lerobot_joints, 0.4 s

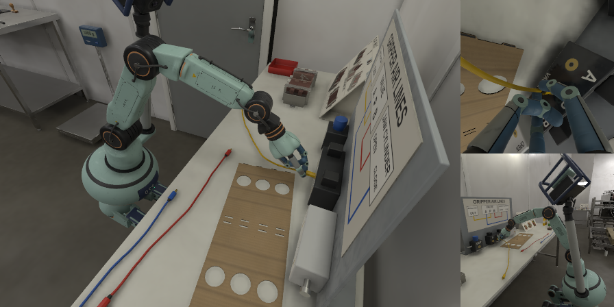R joints -5 13 85 -9 29 10, 678 37 61, 63 -1 -77, 77 1 63, 17, tips 0 28 102, 11 5 147, -9 4 148. Torso joints 36. Base. Camera 678 -542 618, -29 68 -67, 92 40 1
{"j1.pos": -4.7, "j2.pos": 13.1, "j3.pos": 85.4, "j4.pos": -8.7, "j5.pos": 28.7, "j6.pos": 10.1, "grip.pos": 12, "thumb_x.pos": 0.0, "thumb_y.pos": 27.8, "thumb_z.pos": 102.0, "index_x.pos": 11.1, "index_y.pos": 4.8, "index_z.pos": 147.3, "middle_x.pos": -8.5, "middle_y.pos": 4.0, "middle_z.pos": 147.7, "t1.pos": 36.3, "forward.pos": 0.0, "left.pos": 0.0, "turn_left.pos": 0.0}

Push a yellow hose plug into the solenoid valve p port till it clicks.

{"j1.pos": -4.7, "j2.pos": 13.1, "j3.pos": 85.2, "j4.pos": -8.7, "j5.pos": 28.6, "j6.pos": 10.1, "grip.pos": 23, "thumb_x.pos": 0.0, "thumb_y.pos": 27.8, "thumb_z.pos": 100.0, "index_x.pos": 21.1, "index_y.pos": 14.7, "index_z.pos": 146.3, "middle_x.pos": -19.5, "middle_y.pos": 12.1, "middle_z.pos": 146.2, "t1.pos": 36.4, "forward.pos": -0.1, "left.pos": 0.0, "turn_left.pos": 0.0}
